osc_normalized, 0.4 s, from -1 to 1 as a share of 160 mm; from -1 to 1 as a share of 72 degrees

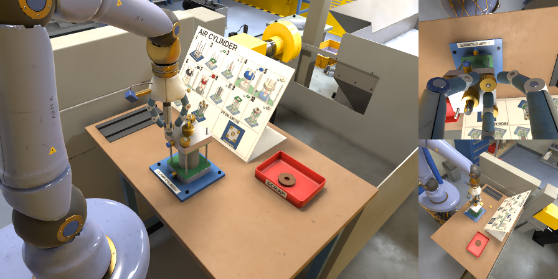R 403 100 165, 0 -1 -100, 66 75 0, 32, tips 0 -24 146, 21 12 146, -21 12 146. Base. Camera 1 -407 646, 57 52 -64, 69 -72 3

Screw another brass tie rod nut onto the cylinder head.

[0.007, -0.001, -0.002, 0.001, 0.000, 0.556, 0.50, 0.000, -0.010, 0.005, 0.011, 0.003, 0.004, 0.000, 0.000, 0.000, 0.000, 0.000, 0.000]
